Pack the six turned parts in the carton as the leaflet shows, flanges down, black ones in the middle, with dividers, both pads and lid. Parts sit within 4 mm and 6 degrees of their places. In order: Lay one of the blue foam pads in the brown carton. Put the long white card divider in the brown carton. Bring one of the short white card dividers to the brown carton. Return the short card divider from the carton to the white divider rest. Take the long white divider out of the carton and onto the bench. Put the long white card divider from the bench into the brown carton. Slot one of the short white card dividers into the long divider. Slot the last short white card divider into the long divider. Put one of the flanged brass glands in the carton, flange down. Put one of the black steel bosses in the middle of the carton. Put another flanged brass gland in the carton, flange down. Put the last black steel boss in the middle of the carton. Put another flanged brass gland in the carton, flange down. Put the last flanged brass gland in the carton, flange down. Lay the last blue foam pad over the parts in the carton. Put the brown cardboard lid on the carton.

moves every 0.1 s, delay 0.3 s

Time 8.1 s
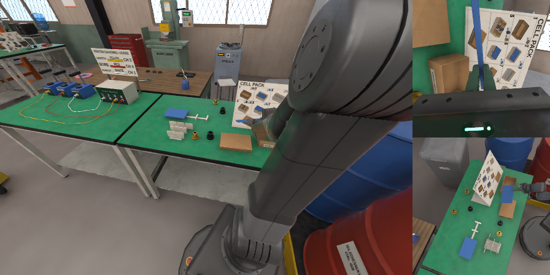C543 R578607394513553584494416554007e540512289

R544516490495504509500
R536518487494503510500
R525515488495502508500
R515510493497501505500
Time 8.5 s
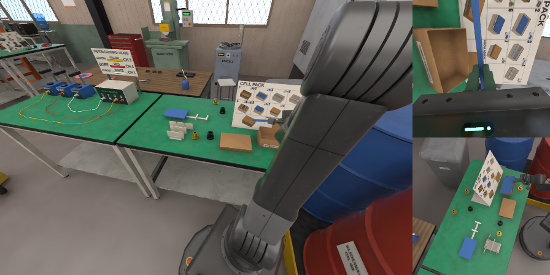C543 R603612393515557581508418556007e551515297

R506504497
hold
hold
hold
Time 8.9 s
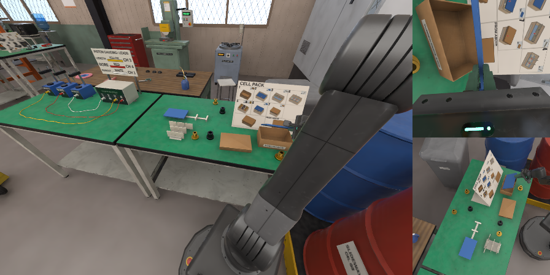C543 R610617389511562578516422560007e558517299

hold
R498500500
hold
R499499500
